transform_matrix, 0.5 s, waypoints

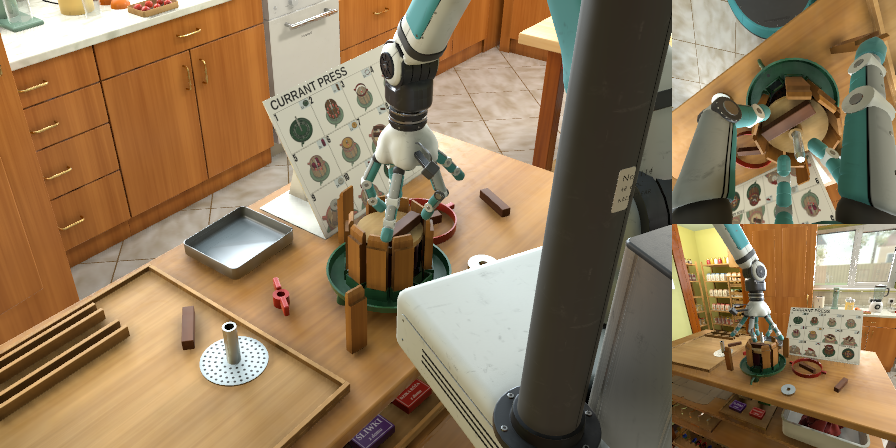R 525 5 194, 0 0 -100, 88 48 0, 64, tips 0 -40 146, 107 -35 134, 23 32 146, -24 32 146, -112 -36 129. Base. Camera -372 504 847, 77 -32 -56, -40 -92 -3
matrix: -0.476 0.879 0.000 0.525 0.879 0.476 -0.002 0.005 -0.002 -0.001 -1.000 0.194; gripper: 0.064; thumb: 0.000 -0.040 0.146; index: 0.107 -0.035 0.134; middle: 0.023 0.032 0.146; ring: -0.024 0.032 0.146; little: -0.112 -0.036 0.129
base: 0.000 0.000 0.000

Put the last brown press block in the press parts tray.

matrix: -0.475 0.880 0.001 0.524 0.880 0.475 -0.003 0.007 -0.003 0.000 -1.000 0.179; gripper: 0.063; index: 0.111 -0.036 0.131; little: -0.112 -0.036 0.130
